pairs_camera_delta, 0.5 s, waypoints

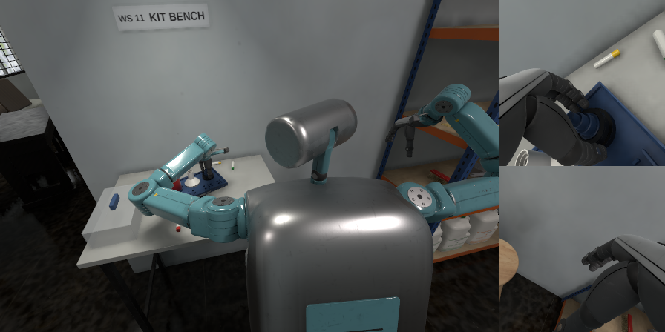R 543 -73 808, 4 84 53, -6 -53 85, 96, tips 15 -12 123, 21 106 124, 4 106 125. L -200 31 1050, 5 85 53, 48 45 -75, 54, tips 15 -12 124, 24 -81 126, 7 -80 125. Base. Camera 616, -4 -84 -53

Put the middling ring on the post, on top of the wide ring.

L: position x=+0 y=-9 z=-6 grip=+3 thumb thumb_x=+0 thumb_y=+2 thumb_z=+0 index index_x=+0 index_y=-2 index_z=+0 middle middle_x=+0 middle_y=-2 middle_z=+0 | base forward=+0 left=+0 turn_left=+0.0
